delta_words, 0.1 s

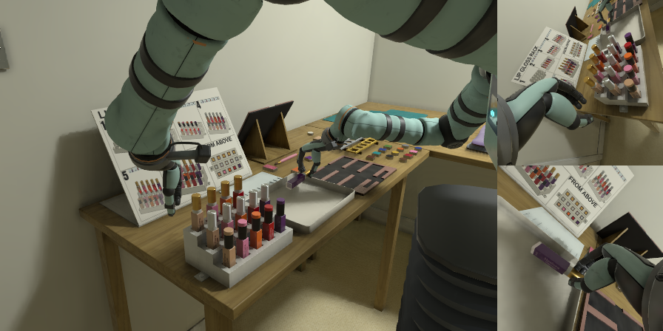R 166 412 980, -12 99 1, -71 -9 70, 12, tips 12 27 104, 17 51 106, 3 52 105. L -131 292 557, 0 100 0, 6 0 -100, 21, tips 13 -22 104, 18 -56 105, 4 -56 105. Base. Camera 466, 0 37 93, 100 0 0

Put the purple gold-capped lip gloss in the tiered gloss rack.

R left 8 up 12 away 1 tipaway 7 ccw 6 close 12t502519493i500487495m500495498 L right 0 open 1t500500500i500500500m500500500
